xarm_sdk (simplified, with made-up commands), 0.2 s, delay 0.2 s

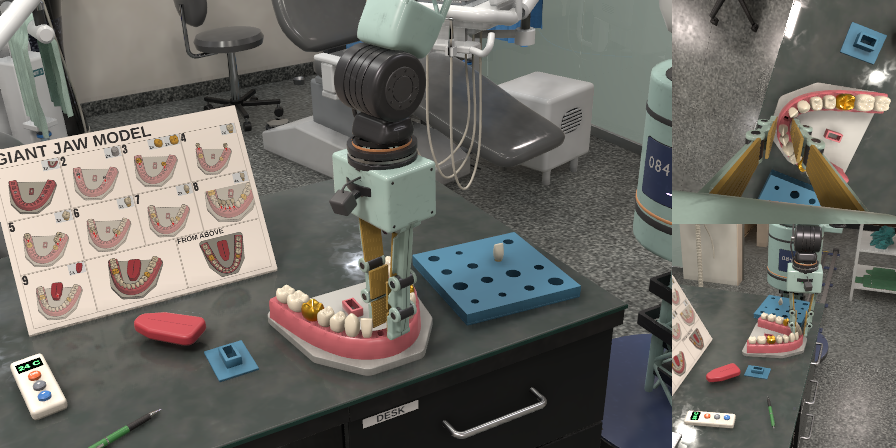R 813 158 74, 0 0 -100, 18 -98 0, 29. Base. Camera 1235 996 689, -35 -83 -45, -91 42 -6
arm.set_servo_cartesian([812.7, 158.5, 73.9, -180.0, -0.1, 10.5])
arm.set_gripper_position(140)
base.move(0.0, 0.0, 0.0)

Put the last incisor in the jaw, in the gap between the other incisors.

arm.set_servo_cartesian([773.2, 140.7, 115.4, -180.2, 0.3, 21.0])
base.move(0.1, 0.0, 0.0)
